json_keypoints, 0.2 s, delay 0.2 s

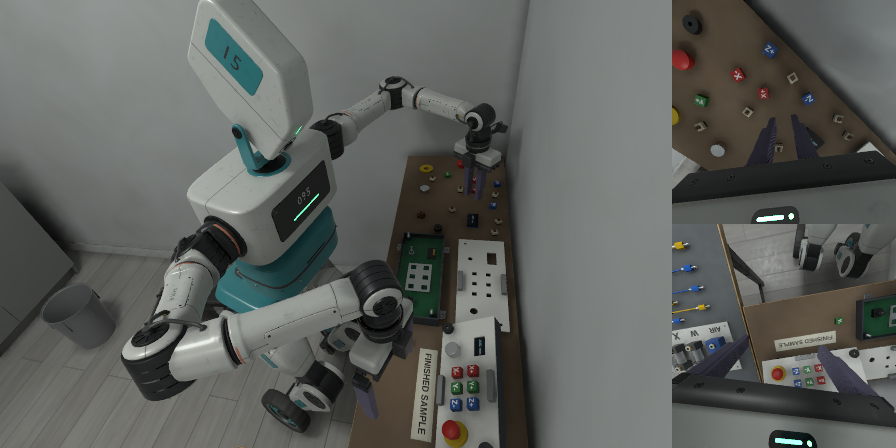R 466 -230 170, 0 0 -100, 0 100 0, 128. L 396 472 45, 0 0 -100, 93 -37 0, 27. Base. Camera 664 -516 868, -48 57 -67, 84 53 -16
{"right": {"points": [466.4, -229.6, 289.7, 466.4, -303.6, 169.7, 466.5, -155.6, 169.7]}, "left": {"points": [395.6, 472.4, 165.3, 417.7, 463.4, 45.4, 373.7, 481.0, 45.3]}, "base": [0.0, 0.0, 0.000]}

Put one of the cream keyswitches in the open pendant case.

{"left": {"points": [387.9, 462.1, 161.2, 409.1, 451.2, 41.3, 366.9, 472.7, 41.2]}}
